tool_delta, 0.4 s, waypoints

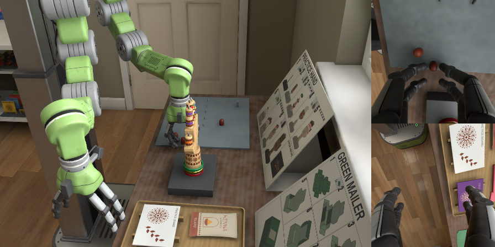R -250 636 639, 0 100 1, 94 1 -33, 126, tips 18 -74 147, 18 74 147, -18 74 147, -18 -74 147. L -44 743 1071, 0 100 0, 100 0 -9, 23, tips 19 19 147, 18 -20 147, -18 -20 146, -18 20 146. Base. Camera 771, -2 53 85, 100 5 0

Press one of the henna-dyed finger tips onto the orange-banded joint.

R500500500i500500500m500500500 L500500500500500500485t500492500i500508500m500506500r500494500
